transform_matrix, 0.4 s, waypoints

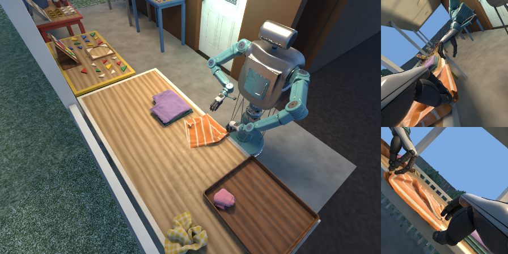R 426 -113 836, 55 9 -83, 82 13 56, 40, tips 15 19 124, 21 74 125, 4 74 125. L 470 118 833, 4 -24 -97, -17 95 -25, 0, tips 12 -41 125, 20 -41 122, 4 -52 127. Base. Camera 1286 649 1970, -40 -49 -77, -80 60 4
right matrix: -0.157 0.818 0.554 0.426 0.988 0.131 0.087 -0.113 -0.002 0.560 -0.828 0.836; gripper: 0.040; thumb: 0.015 0.019 0.124; index: 0.021 0.074 0.125; middle: 0.004 0.074 0.125
left matrix: -0.985 -0.166 0.041 0.470 -0.171 0.955 -0.244 0.118 0.001 -0.248 -0.969 0.833; gripper: 0.000; thumb: 0.012 -0.041 0.125; index: 0.020 -0.041 0.122; middle: 0.004 -0.052 0.127
base: 0.000 0.000 0.000

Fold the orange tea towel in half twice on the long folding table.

right matrix: -0.157 0.818 0.554 0.426 0.988 0.131 0.086 -0.113 -0.002 0.561 -0.828 0.837
left matrix: -0.985 -0.166 0.041 0.469 -0.171 0.955 -0.244 0.143 0.001 -0.247 -0.969 0.833; thumb: 0.019 -0.072 0.111; index: 0.019 -0.030 0.116; middle: 0.005 -0.040 0.120
